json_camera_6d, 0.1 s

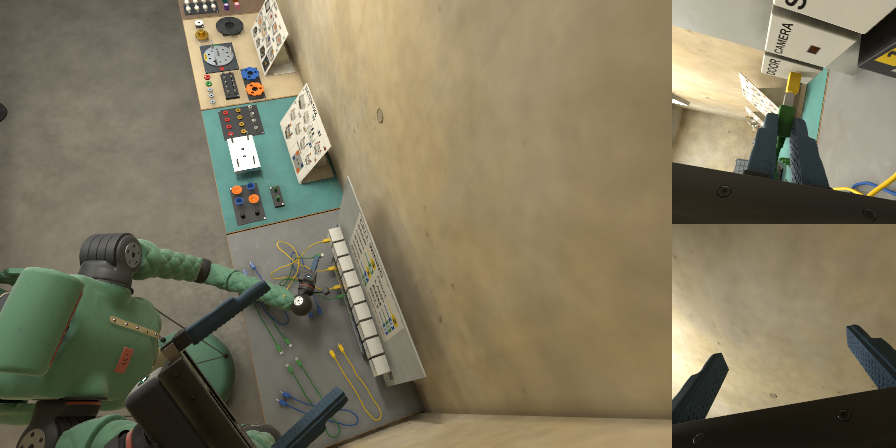R -37 110 326, 76 -54 36, 56 82 5, 110. L -84 153 1564, 26 -82 51, -8 51 86, 13. Base. Camera 2463, 10 -45 -89
{"right": {"position": [-0.037, 0.110, 0.326], "rotation": [0.325, -0.163, -0.932, 0.564, 0.824, 0.053], "gripper": 0.110}, "left": {"position": [-0.084, 0.153, 1.564], "rotation": [0.962, 0.264, -0.072, -0.076, 0.510, 0.857], "gripper": 0.013}, "base": [0.000, 0.000, 0.000]}

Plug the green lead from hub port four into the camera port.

{"right": {"position": [-0.036, 0.111, 0.326], "rotation": [0.325, -0.163, -0.931, 0.564, 0.824, 0.052], "gripper": 0.110}, "left": {"position": [-0.083, 0.153, 1.565], "rotation": [0.962, 0.263, -0.072, -0.076, 0.511, 0.856], "gripper": 0.000}, "base": [0.000, 0.000, 0.000]}
